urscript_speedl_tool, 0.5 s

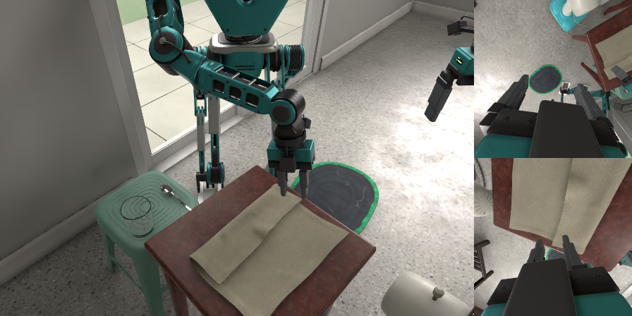R 136 580 520, 16 96 -21, -93 22 30, 38. L 432 371 535, 0 100 0, -100 0 -5, 94. Camera 1146, 0 68 73, 100 0 0

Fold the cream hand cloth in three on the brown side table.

speedl(in_tool([0.135, 0.095, -0.010, -0.07, 0.11, -0.92]), a=5) # right
rq_move(0) # right
speedl(in_tool([0.000, 0.000, 0.000, 0.00, 0.00, 0.00]), a=5) # left
rq_move(0) # left
